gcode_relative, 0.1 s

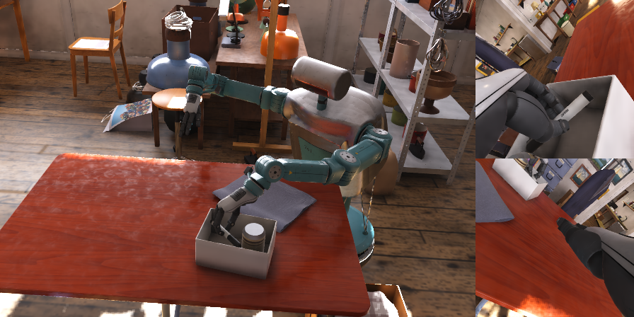R 641 -290 882, 12 8 -99, 81 57 14, 28, tips 55 104 74, 27 143 97, 4 150 106. L 885 184 833, 21 -2 -98, -97 12 -21, 11, tips 16 -33 124, 20 -59 125, 5 -59 125. Camera 1559 921 1684, -59 -61 -52, -74 67 5

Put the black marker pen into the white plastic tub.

T2 G91 G1 X-0.4 Y0.0 Z-10.6 A0.1 B0.6 C0.1 S0.0
